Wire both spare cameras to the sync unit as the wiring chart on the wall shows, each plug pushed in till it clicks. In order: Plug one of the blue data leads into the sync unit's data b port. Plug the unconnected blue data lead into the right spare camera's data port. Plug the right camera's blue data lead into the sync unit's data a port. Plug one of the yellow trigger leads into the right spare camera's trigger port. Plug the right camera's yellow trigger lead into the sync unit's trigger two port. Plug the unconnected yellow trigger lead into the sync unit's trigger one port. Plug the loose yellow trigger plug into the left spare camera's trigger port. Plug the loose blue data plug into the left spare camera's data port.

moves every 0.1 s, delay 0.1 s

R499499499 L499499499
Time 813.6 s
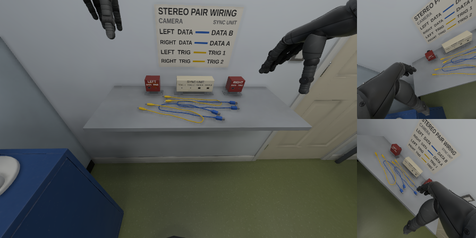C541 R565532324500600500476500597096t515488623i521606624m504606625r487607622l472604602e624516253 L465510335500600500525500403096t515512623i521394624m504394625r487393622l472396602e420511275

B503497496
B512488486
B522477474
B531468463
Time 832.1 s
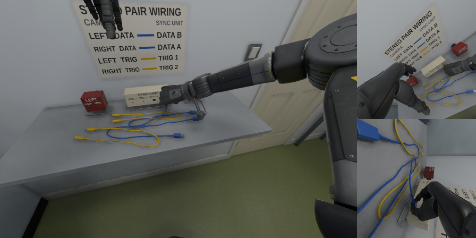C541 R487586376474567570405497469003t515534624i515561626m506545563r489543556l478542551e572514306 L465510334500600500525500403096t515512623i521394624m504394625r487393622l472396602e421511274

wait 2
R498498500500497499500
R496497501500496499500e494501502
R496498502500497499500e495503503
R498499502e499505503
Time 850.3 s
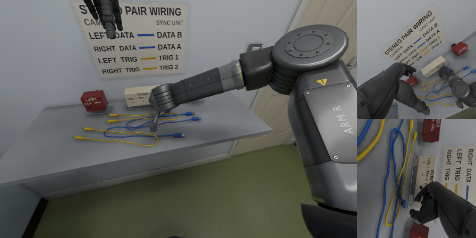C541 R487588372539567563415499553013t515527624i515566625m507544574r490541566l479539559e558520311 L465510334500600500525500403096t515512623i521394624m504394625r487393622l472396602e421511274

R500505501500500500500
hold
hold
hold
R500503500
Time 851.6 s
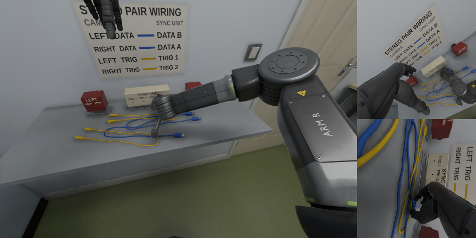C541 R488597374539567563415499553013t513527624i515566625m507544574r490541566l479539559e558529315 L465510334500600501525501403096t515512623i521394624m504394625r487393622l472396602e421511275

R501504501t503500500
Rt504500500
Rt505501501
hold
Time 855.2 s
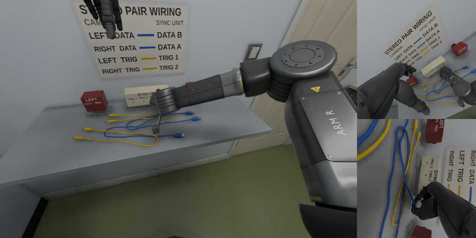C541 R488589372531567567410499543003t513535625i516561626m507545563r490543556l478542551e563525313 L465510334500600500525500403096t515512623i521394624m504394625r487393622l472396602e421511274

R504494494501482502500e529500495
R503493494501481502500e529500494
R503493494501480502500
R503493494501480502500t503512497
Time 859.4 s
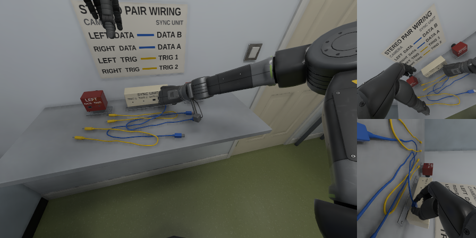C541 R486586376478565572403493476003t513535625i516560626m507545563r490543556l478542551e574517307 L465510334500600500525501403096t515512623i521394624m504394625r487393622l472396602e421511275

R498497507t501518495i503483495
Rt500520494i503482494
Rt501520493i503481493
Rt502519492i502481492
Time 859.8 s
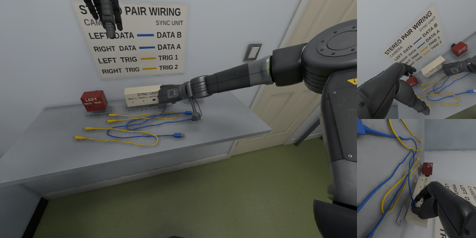C541 R486586378477565572403494476000t512539624i517557626m507545563r490543556l478542551e572517307 L465510335500600500525500403096t515512623i521394624m504394625r487393622l472396602e421511275

hold
Rt505519493
hold
L499499499
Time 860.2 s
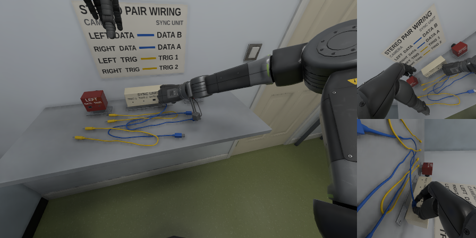C541 R486586377477565573403493476000t510538624i516557625m507545563r490543556l478542551e573517307 L465510334500600500525500403096t515512623i521394624m504394625r487393622l472396602e421511275

hold
hold
hold
Rt507522492i503482493
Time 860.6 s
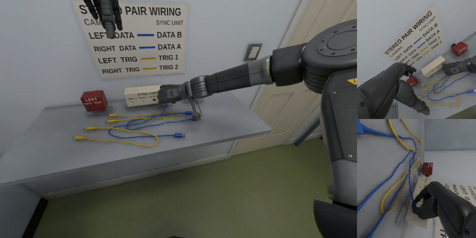C541 R486586378477565573403494476000t510536625i516557625m507545563r490543556l478542551e573517307 L465510334500600500525500403096t515512623i521394624m504394625r487393622l472396602e421511275

hold
hold
hold
hold
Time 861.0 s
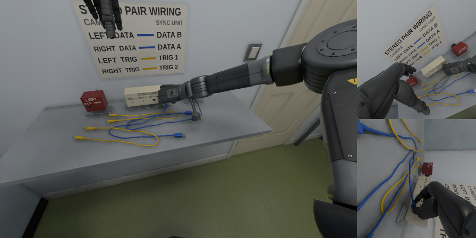C541 R486586378477565573403494476000t512536625i516557626m507545563r490543556l478542551e573517307 L465510334500600500525500403096t515512623i521394624m504394625r487393622l472396602e421511275

hold
hold
hold
Rt506520493i503485494
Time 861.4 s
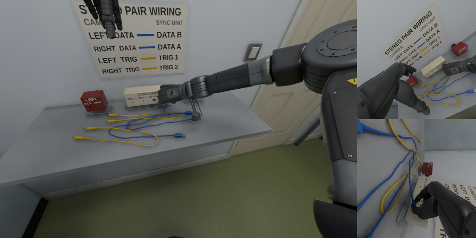C541 R486586378478565573403494476000t512536625i516558626m507545563r490543556l478542551e573517307 L465510334500600500525500403096t515512623i521394624m504394625r487393622l472396602e421511274

Rt505516494i502487495
Rt504515495i502489496
Rt503512497i501490497
Rt503511497i502489497
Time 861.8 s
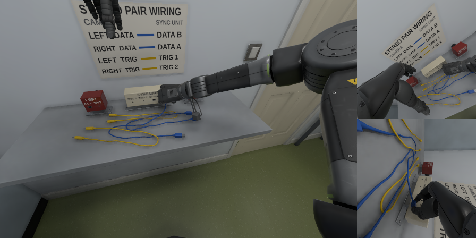C541 R486586378478565573403494476001t513536625i515560626m507545563r490543556l478542551e573517307 L465510334500600500525500403096t515512623i521394624m504394625r487393622l472396602e421511274

R500499499
R500499498
R501499496
R501498494
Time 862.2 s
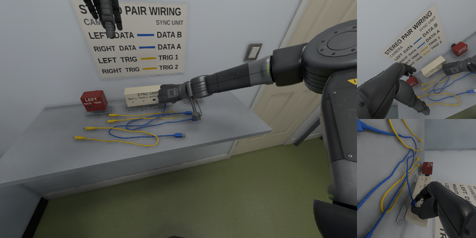C541 R486586377478565573403494476002t514536625i516561627m507545563r490543556l478542551e573517307 L465510334500600500525500403096t515512623i521394624m504394625r487393622l472396602e421511274

R501498494
R500498495
hold
hold
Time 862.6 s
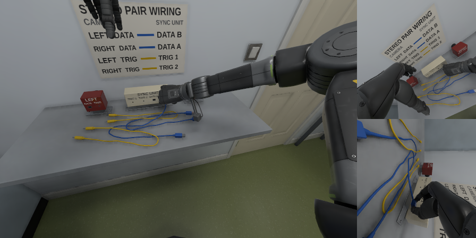C541 R487586376478565573403494476003t514535625i516561627m507545563r490543556l478542551e575517306 L465510334500600500525500403096t515512623i521394624m504394625r487393622l472396602e421511274

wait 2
R499498500500497501500
R499498501500495502500
R499498502500496501500t501512497
R499499502
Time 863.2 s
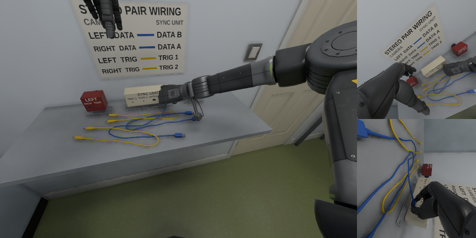C541 R486585377474564572404492472003t514535625i516561627m507545563r490543556l478542551e574517307 L465510334500600500525500403096t515512623i521394624m504394625r487393622l472396602e421511274

R498499502
R499499502
R500499504t501513496i502486496
R500500505t501515495i502484495
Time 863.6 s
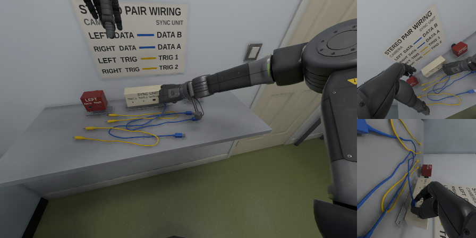C541 R486585378473565571405492471003t514535625i516561627m507545563r490543556l478542551e572516307 L465510334500600500525501403096t515512623i521394624m504394625r487393622l472396602e421511275

R499499506500500500500t501517494i502483494
R498499507t501519493i502481493
Rt501521492i503480492
Rt501522492i504479492
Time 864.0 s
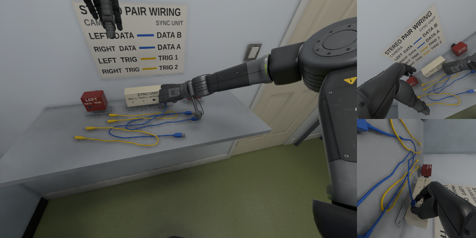C541 R485585379473565571405492471000t514537625i516559626m507545563r490543556l478542551e570516308 L465510335500600500525500403096t515512623i521394624m504394625r487393622l472396602e420511275

hold
Ri503480492
hold
hold
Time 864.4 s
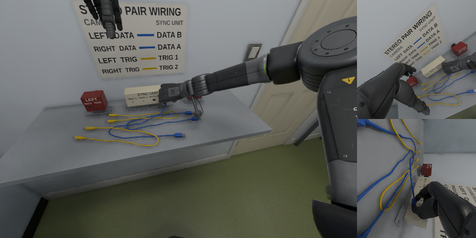C541 R485585379473565571405492471000t512538624i518559626m507545563r490543556l478542551e570516308 L465510335500600500525500403096t515512623i521394624m504394625r487393622l472396602e421511275

hold
hold
R500499501
R500499499
R501499498t505520493
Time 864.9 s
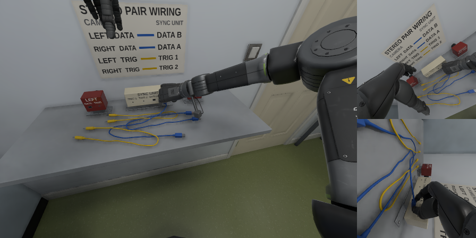C541 R486585379473565571405492471000t512537624i518560626m507545563r490543556l478542551e571516307 L465510335500600500525500403096t515512623i521394624m504394625r487393622l472396602e421511275

R500499497
R500499497
Rt506516495i501484494
Rt505511497i500489496
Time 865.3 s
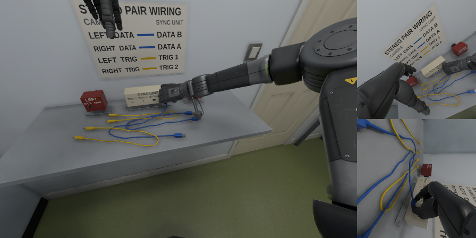C541 R486586378473565571405492471002t512536625i517560626m507545563r490543556l478542551e572516307 L465510334500600500525500403096t515512623i521394624m504394625r487393622l472396602e421511274

hold
Ri501487496
hold
hold
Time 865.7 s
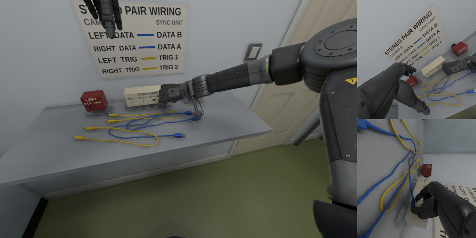C541 R486586378473565571405492471003t515535625i516561626m507545563r490543556l478542551e572516307 L465510334500600500525500403096t515512623i521394624m504394625r487393622l472396602e421511274

hold
hold
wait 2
Rt501512496
hold
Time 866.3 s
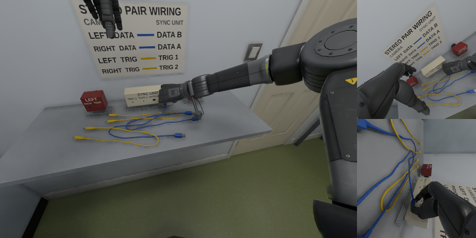C541 R486586378473565571405492471003t515535625i516561627m507545563r490543556l478542551e572516307 L465510334500600500525500403096t515512623i521394624m504394625r487393622l472396602e421511274

hold
hold
hold
hold
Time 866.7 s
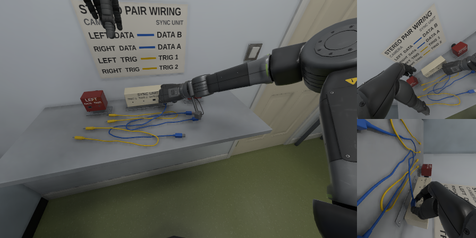C541 R486586378473565571405492471003t514535625i516561626m507545563r490543556l478542551e572516307 L465510334500600500525500403096t515512623i521394624m504394625r487393622l472396602e421511274

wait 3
Rt500512497
hold
R500498499
R501497499500501499500
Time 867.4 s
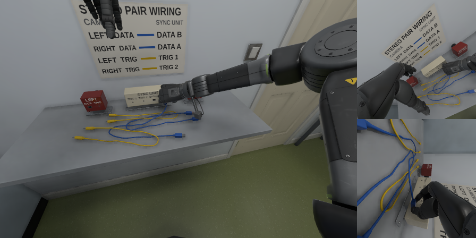C541 R486586378473565571405492471003t513535625i516561626m507545563r490543556l478542551e572516307 L465510334500600500525500403096t515512623i521394624m504394625r487393622l472396602e421511274

R501496499500502499500
R500497501
R498499503
R498500504
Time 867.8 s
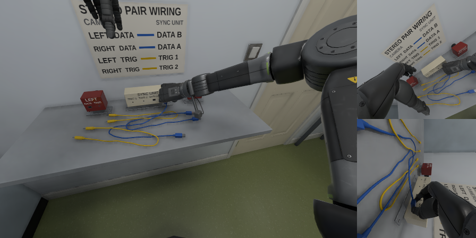C541 R486585379475565572404493473003t513535625i516561626m507545563r490543556l478542551e571515307 L465510334500600500525500403096t515512623i521394624m504394625r487393622l472396602e421511274

R498500505t502514495i502486495
R498500506t502516495i502484495
R498500507t501519493i502483494
Rt501522493i502482494
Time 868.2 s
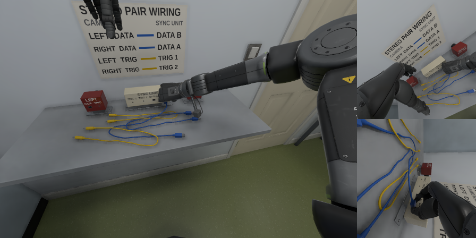C541 R485585380475565571404493473002t514535625i516559626m507545563r490543556l478542551e569515308 L465510335500600500525500403096t515512623i521394624m504394625r487393622l472396602e420511275

Rt501523492i503481493
R499499502t501523491i503480492
Rt501520492
Rt502520492i504480492
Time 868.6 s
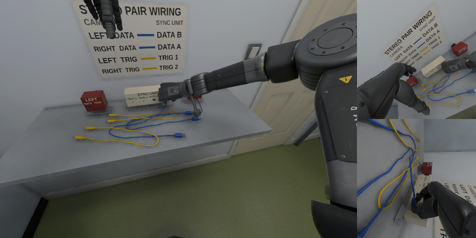C541 R485585381475565571404493473000t513537625i516559626m507545563r490543556l478542551e569515307 L465510335500600500525500403096t515512623i521394624m504394625r487393622l472396602e421511275

hold
hold
hold
hold
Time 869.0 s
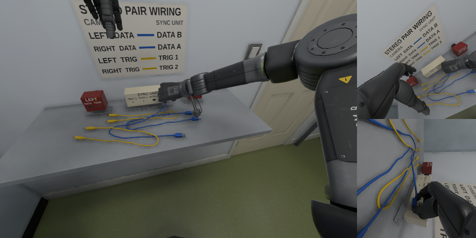C541 R485585381475565571404493473000t511538624i519559626m507545563r490543556l478542551e569515307 L465510334500600500525500403096t515512623i521394624m504394625r487393622l472396602e421511275

hold
Rt506519493
hold
hold
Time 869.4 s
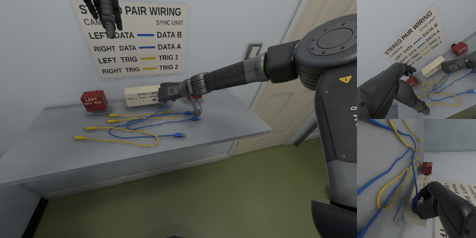C541 R485585381475565571404493473000t511538624i519560626m507545563r490543556l478542551e569515307 L465510334500600500525500403096t515512623i521394624m504394625r487393622l472396602e421511275

hold
hold
Rt507519493
hold
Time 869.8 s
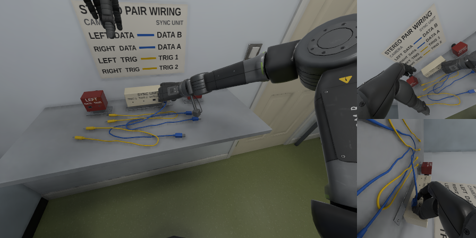C541 R485585381475565572404493473000t512538624i519561627m507545563r490543556l478542551e569515307 L465510334500600500525500403096t515512623i521394624m504394625r487393622l472396602e421511275

hold
hold
hold
hold
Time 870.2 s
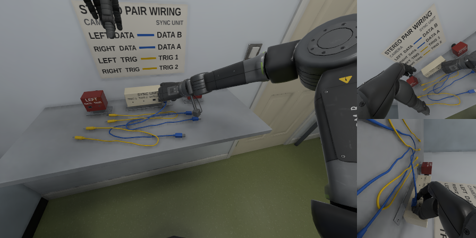C541 R485585381475565572404493473001t513537624i519561627m507545563r490543556l478542551e569515307 L465510334500600500525500403096t515512623i521394624m504394625r487393622l472396602e421511275

Rt507520493
hold
hold
hold
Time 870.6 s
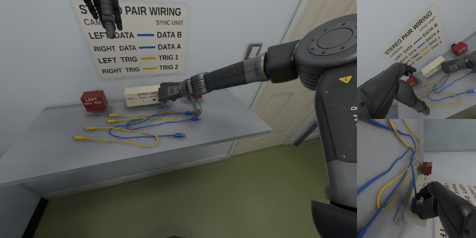C541 R485585381475565572404493473001t514537625i519561627m507545563r490543556l478542551e569515307 L465510334500600500525500403096t515512623i521394624m504394625r487393622l472396602e421511275

hold
Lm500502500
Li498500500m500519499r500511501l500502501
Li496500500m500544485r500542494l502524507
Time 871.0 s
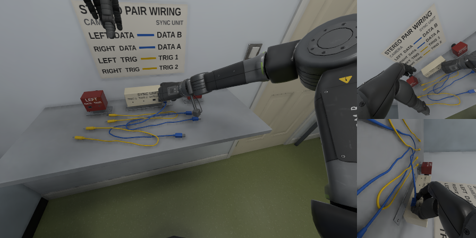C541 R485585381475565572404493473002t515536625i519561627m507545563r490543556l478542551e569515307 L465510334500600500525500403096t515512623i521394624m504400625r487396622l472396603e421511275

Li495500500m501555462r502563467l506554496
Lm502540457r503550448l507560468
Li498500500m502517470l505537455
Ll501511465
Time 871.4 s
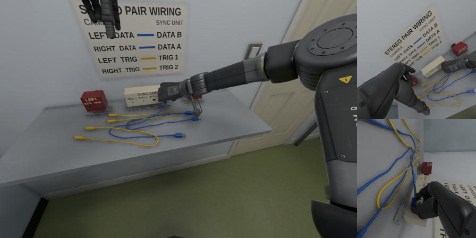C541 R485585381475565572404493473002t515536625i519561627m507545563r490543556l478542551e569515307 L465510334500600500525500403072t515512623i516396624m505455585r490460580l478459586e421511275

Lm500501494l500500486
Li500501500m500500495r500499495l500499494
R500499498500503500500t506521492 L498501498501501501500t500494501i500506501
R501499495500506499500 L495504498501504502500t500489501i500511501e491502498
